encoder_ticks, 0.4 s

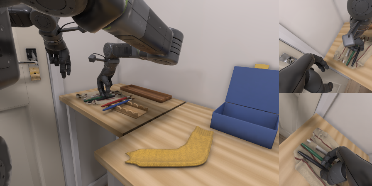R joints 62 51 -69 84 73 -65 -3, 519 -292 26, -22 -14 -97, 81 52 -26, 12, tips 15 35 124, 24 62 125, 6 61 125, -10 40 66, -21 39 60. L joints 87 -4 -90 94 49 -97 98, 427 -133 152, 1 0 -100, -100 -5 -1, 38, tips 15 -20 125, 24 -73 126, 7 -73 125, -10 -40 66, -22 -39 60. Torso joints 328. Base. Camera -242 -285 273, 93 -22 -30, -22 -97 3
2755,2625,1268,3002,2879,1314,2019,12,15,35,124,24,62,125,6,61,125,-10,40,66,-21,39,60,3042,2004,1021,3116,2610,949,3164,38,15,-20,125,24,-73,126,7,-73,125,-10,-40,66,-22,-39,60,328,0,0,2048

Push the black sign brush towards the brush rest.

2750,2641,1270,3021,2880,1316,2022,15,15,32,125,23,61,125,6,62,125,-10,40,67,-21,39,59,3042,2004,1021,3116,2610,949,3164,38,15,-20,124,24,-74,125,6,-73,125,-10,-40,65,-21,-39,59,328,0,0,2048
